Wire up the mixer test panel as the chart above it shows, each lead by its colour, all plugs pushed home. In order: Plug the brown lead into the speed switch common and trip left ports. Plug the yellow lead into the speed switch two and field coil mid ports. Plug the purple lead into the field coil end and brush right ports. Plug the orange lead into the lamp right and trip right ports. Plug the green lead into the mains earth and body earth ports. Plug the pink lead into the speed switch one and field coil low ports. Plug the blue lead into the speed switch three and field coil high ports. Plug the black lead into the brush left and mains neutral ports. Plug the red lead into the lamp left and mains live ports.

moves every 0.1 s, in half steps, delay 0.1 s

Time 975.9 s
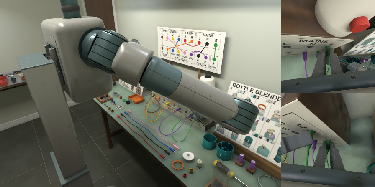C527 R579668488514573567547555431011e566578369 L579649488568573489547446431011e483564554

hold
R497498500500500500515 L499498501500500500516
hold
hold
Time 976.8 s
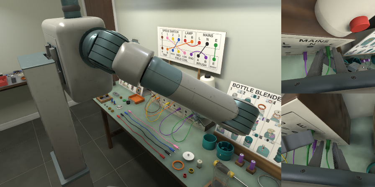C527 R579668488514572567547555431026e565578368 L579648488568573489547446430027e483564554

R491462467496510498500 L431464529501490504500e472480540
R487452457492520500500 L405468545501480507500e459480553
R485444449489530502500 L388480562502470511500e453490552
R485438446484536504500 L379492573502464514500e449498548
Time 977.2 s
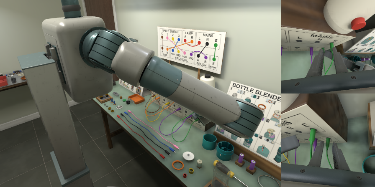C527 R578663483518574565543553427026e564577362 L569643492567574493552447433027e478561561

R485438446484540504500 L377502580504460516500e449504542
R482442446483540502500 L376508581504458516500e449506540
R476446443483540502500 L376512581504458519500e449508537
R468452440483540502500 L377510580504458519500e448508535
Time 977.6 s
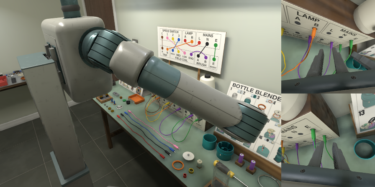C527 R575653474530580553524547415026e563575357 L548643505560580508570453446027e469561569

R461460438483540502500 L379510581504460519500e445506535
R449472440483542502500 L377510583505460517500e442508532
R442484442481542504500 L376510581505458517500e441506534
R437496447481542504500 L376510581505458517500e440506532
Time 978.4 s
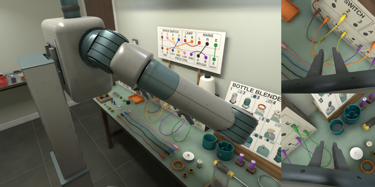C527 R559646454543588517478529407026e561583364 L506647532532588534595472485027e447563581

R435542463481540504500e503522579 L376510581505458517500e423494529
R444552467481542504500e505514581 L377510580505458517500e419492527
R454560472481542504500e503512579 L379512578505460517500e417490526
R465570478481540504500e502508578 L385528576504460519500e422496519
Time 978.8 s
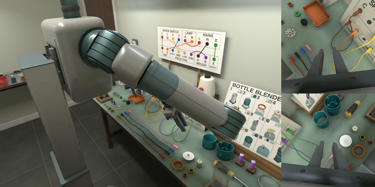C527 R548652447543590497456519412026e561588376 L485648547513590542598481509027e433563587

R474576484483540502500e502506575 L392550569504460519500e433508511
R486578491483540502500e502502575 L416582554504458519500e463530496
R492580494484540504500e502500575 L442608535504460516500e495554480
R497574497484540504500e499498572 L470618517504460516500e512582464
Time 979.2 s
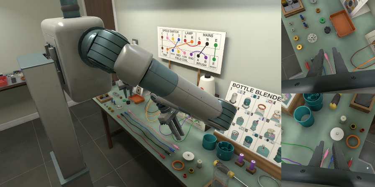C527 R543665444539589478435509425026e561589389 L466656559493589544594491532027e421564589

R500566497484538504500e495500565 L486612505504462516500e523586457
R500548497489530502500e496500551 L496584498502470511500
R499532499493520504500e498498532 L497558497501482507500
R497518497497510503500e501496518 L499528496500492503500
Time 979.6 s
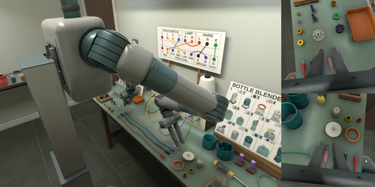C527 R543678444531587461419502441026e560590400 L463676562474587542585499553027e424577583

L497510497501496501500
L500502497
hold
hold
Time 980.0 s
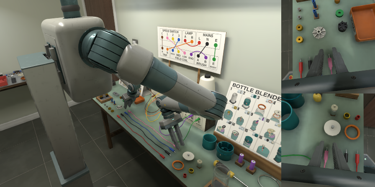C527 R543680444528586458417500444026e560589402 L462680562471586541582501557027e425580581

hold
hold
L500496497
R500498497 L502496496
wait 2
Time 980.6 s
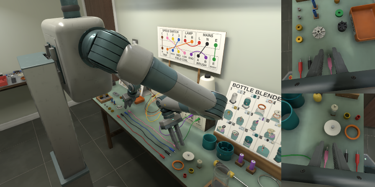C527 R543680444528587458417500444026e560589402 L463680562471586541583500556027e425580581

hold
R497506500 L500506494
R496514504 L503514492
R490524510 L508524485e503528483
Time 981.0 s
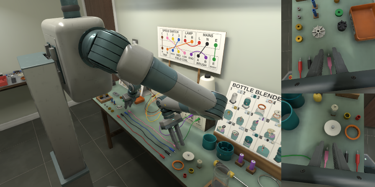C527 R543681444528587458417500444026e560589402 L463681561471586541583500556027e426580581

R488530517501498499500 L511528479e499538476
R482526522 L514526474e505540473
R479520525 L516518471e516530476
R481510523500500500500 L515510475
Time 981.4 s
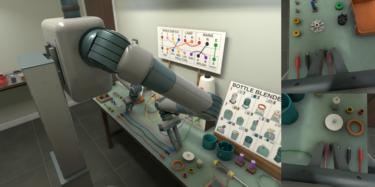C527 R541685447528587459417500444026e558592405 L465685558471586541582501557027e426586577

R488506517 L513504479
R493502510
hold
hold
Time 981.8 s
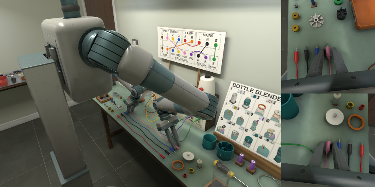C527 R539686450528586458417500444026e556594409 L467686555471586542583500556027e429588575

R497500500
hold
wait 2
R499500499501500501473 L499498499500500500473
hold
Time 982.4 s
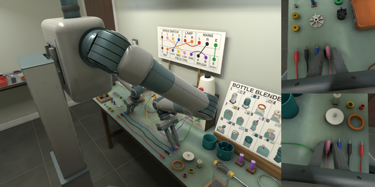C527 R539686450528586458417500444026e555594410 L467686555471586541583500556022e429588574

hold
hold
R499494499 L500494497
R499486499 L500488497
R499466501501496499500 L502476496499504499500
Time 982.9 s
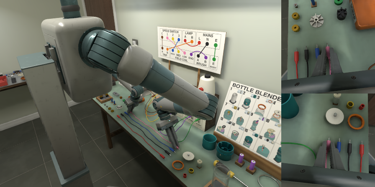C527 R538686450528587458417500444011e556594410 L467686555471586541583500556011e429588575

R497444503501488499500e527460511 L500460494500512497500
R494420508504476499500e539436521 L502444493500522497500
R493404513507466499500e551410534 L503432492499532496500
R491396522507458499500e547408538 L506426492499540496500
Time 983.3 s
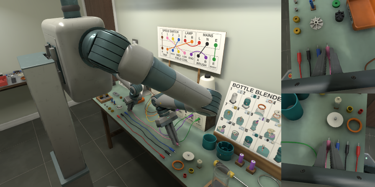C527 R538678451531587462421502438011e559588411 L468681554475587543586499551011e428586577

R492398535507454499500 L507422493500544494500
R491408555506454500500 L514422495500544494500e492450529
R492422573507454499500 L523426498500544494500e496448528
R493440589507454499500 L533430500499544493500e499448525
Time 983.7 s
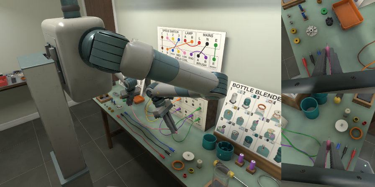C527 R537661457540588476440506420011e566574417 L469668553490588547596496528011e425578582

R494456599509452497500 L541436503497544494500e498448524
R494466605509452497500 L551442504499544493500e499448523
R494472607509452497500 L556450507500544494500
R494474607510452499500 L563458509499544493500
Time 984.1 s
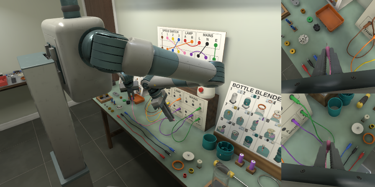C527 R536652474546589492465510407011e566566427 L476656554506588547600493502011e425569586

R497474607510452499500 L568464511499544493500
R497476607510452499500 L570468513499546493500
R497478607510452499500 L570472513499546493500e492454515
R500488608510452499500 L572474515499546493500e492454515
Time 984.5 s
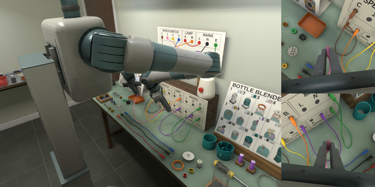C527 R535648493546588510493515401011e565559436 L488650556521588542596489475011e424561589

R502500608510452499500 L573476514499544493500e494456514
R511522599510452499500 L573480514499544493500e494462511
R518542593511452500500e497514497 L575486515499544493500
R523564577511452500500e498536483 L575494515499544493500
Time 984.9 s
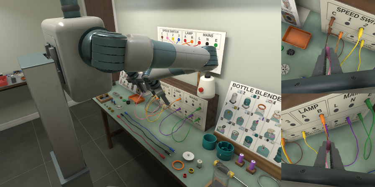C527 R535648512542587527522519404011e564554441 L500646559535587534585485450011e423554592

R526576563511452500500e499542476 L572500515499546493500
R527578549510458499500e496538481 L565506513499544493500
R524570538507468499500 L555508512499542493500
R519554526506482500500 L541510508497534494500
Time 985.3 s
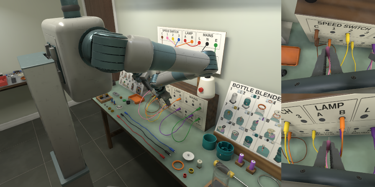C527 R540660525532585542547524415011e563560439 L513646562546586522568482429011e422549593

R512538516503492500500 L527508505499522496500
R505522509 L516504502500512497500
hold
hold
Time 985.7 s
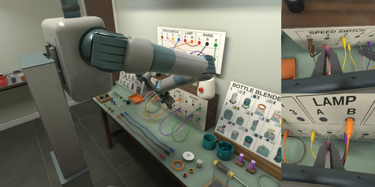C527 R543668530529584547554526420011e561564438 L519648564551585514555479419011e422548593

hold
R500498497
hold
hold
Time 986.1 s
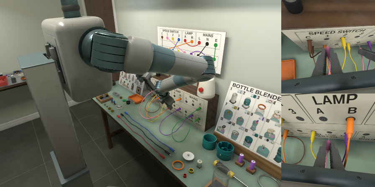C527 R543669530529584547554526420011e561565439 L519648564552584514555480419011e422548593

R501498499 L501498499
R506498500 L504498502
R508498503 L508498503
R510496505 L511498503
R510496505 L511498503
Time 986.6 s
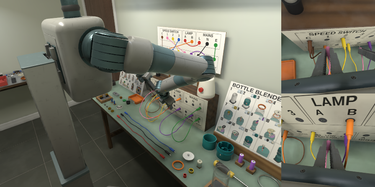C527 R544669530529584547554526420011e561564439 L520649564552585514555480419011e423548593

R511496506 L511498503
R511498506 L510498505
R511498506 L510498505
R511498503 L510498505
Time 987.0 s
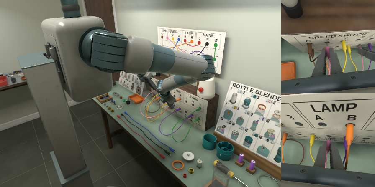C527 R546669532529584547554526420011e561564439 L522649565552585514555480419011e424548593

R513498505 L511498506
R515498505 L513498507
R517498506 L514498509
R517498506 L513498507
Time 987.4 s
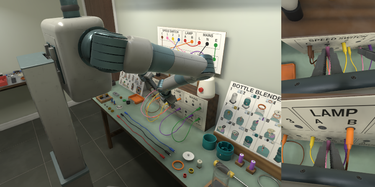C527 R547668533528584547554526420011e561563440 L524649566552585513555479419011e425547593

R518498508 L514498509
R520498509 L518498510
R522498512 L521498513
R521498511 L519498512
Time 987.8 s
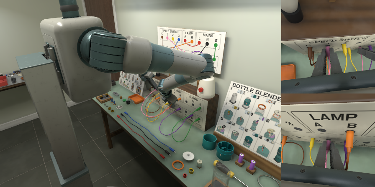C527 R548668534528584546554526420011e561563440 L525649567551585513555479419011e427547592

R518498508
R517498506 L513498507
R511498503 L510498505e503498500
R508498500 L504498502
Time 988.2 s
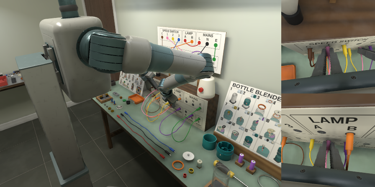C527 R548668534527585546554526420011e561563441 L525649567550585513555479419011e428546592

R503498497 L501498499
R502498496 L497498497
R500498494 L497498497
hold
